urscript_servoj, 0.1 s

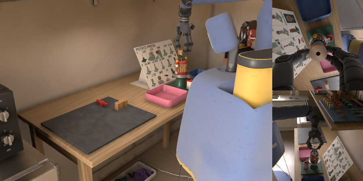R joints 156 29 -130 108 -73 51 -25, 651 -189 263, 2 0 -100, -100 -1 -2, 47, tips 0 -35 176, 15 35 178, -15 34 178. Torso joints 395. Base. Camera -702 816 645, 83 -41 -37, -45 -90 0
servoj([2.7195, 0.5032, -2.2734, 1.8765, -1.2749, 0.8836, -0.4324])
rq_move(176)
set_thumb([0.000, -0.035, 0.176])
set_index([0.015, 0.035, 0.178])
set_middle([-0.015, 0.034, 0.178])
set_torso([0.395])
set_base([0.000, 0.000, 0.0000])

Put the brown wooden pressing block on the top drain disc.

servoj([2.7175, 0.5062, -2.2692, 1.8839, -1.2725, 0.8798, -0.4241])
rq_move(200)
set_thumb([0.000, -0.028, 0.175])
set_index([0.015, 0.029, 0.177])
set_middle([-0.015, 0.028, 0.176])
set_base([0.000, 0.000, 0.0002])
